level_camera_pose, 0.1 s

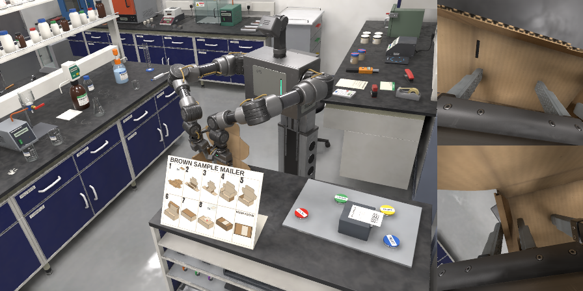R -170 1063 1572, 20 96 20, 67 1 -74, 27. L -79 1090 1462, 0 100 0, -70 0 72, 99. Base. Camera 1995, -5 54 84, 100 9 0
R458766643520596520567501426027 L480773616500600500430500572099 B500500500

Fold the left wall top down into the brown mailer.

R458768643523594523567501426027 L480775615500600500431500572099
